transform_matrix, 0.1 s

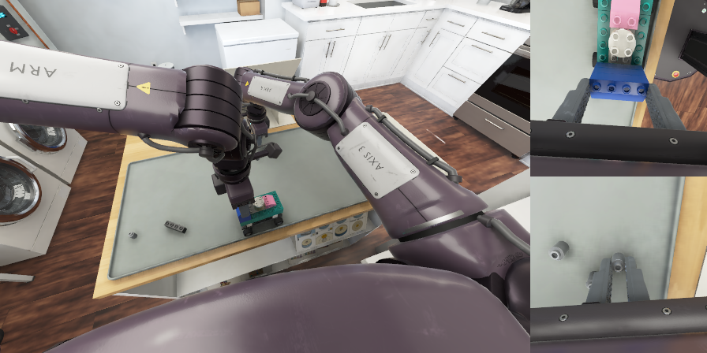R 659 -99 29, 0 0 -100, 99 14 0, 14. L 345 -1 144, 0 0 -100, -99 -14 0, 62. Base. Head -12 54. Camera 124 -15 541, 57 -12 -81, -21 -98 0
right matrix: -0.138 0.990 0.002 0.659 0.990 0.138 0.000 -0.099 -0.001 0.002 -1.000 0.029; gripper: 0.014
left matrix: 0.135 -0.991 0.003 0.345 -0.991 -0.135 -0.003 -0.001 0.004 -0.003 -1.000 0.144; gripper: 0.062
base: 0.000 0.000 0.000
head: -0.212 0.942

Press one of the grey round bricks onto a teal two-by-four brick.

right matrix: -0.137 0.991 0.002 0.660 0.991 0.137 0.000 -0.099 -0.001 0.002 -1.000 0.028; gripper: 0.000
left matrix: 0.134 -0.991 -0.002 0.344 -0.991 -0.134 0.002 0.002 -0.002 0.002 -1.000 0.131; gripper: 0.053
